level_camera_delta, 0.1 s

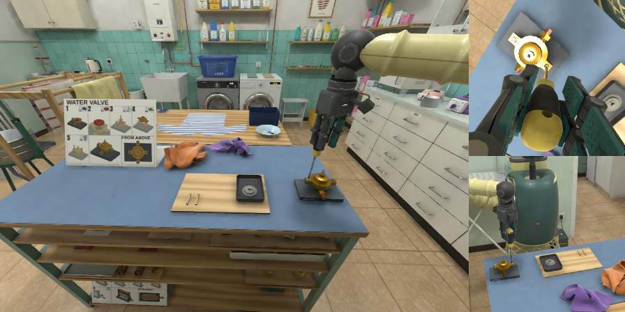R 271 248 468, 1 100 3, -94 2 -33, 31. Camera 474, 0 55 84, 100 0 0

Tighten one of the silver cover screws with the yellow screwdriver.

R494505499500554500469
